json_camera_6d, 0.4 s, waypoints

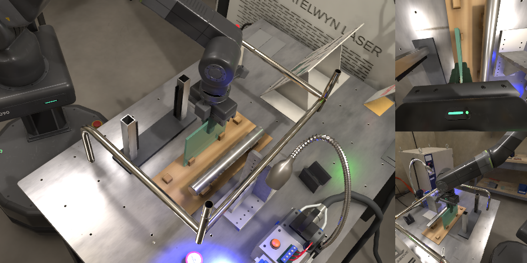R 27 -12 978, -8 59 80, 72 59 -36, 6. Camera 888, 8 -59 -80
{"arm": {"position": [0.027, -0.012, 0.978], "rotation": [0.685, -0.553, 0.475, 0.724, 0.590, -0.357], "gripper": 0.006}}

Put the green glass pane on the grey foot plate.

{"arm": {"position": [0.000, -0.100, 0.864], "rotation": [0.675, -0.579, 0.457, 0.734, 0.587, -0.341], "gripper": 0.000}}
